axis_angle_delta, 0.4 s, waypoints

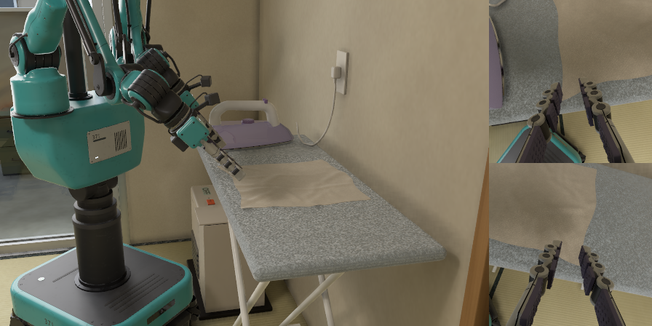R 705 -187 846, 48 50 -72, 72 -69 0, 28. L 536 -18 846, 43 44 -79, 72 -69 0, 27. Camera 1284 -1052 1213, -51 80 -32, 84 54 0

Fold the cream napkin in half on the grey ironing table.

right position: 1.3 1.1 -5.7; rotation: 0.72 -0.69 0.00 21.2
left position: 1.5 0.7 -5.6; rotation: 0.72 -0.70 0.02 22.9
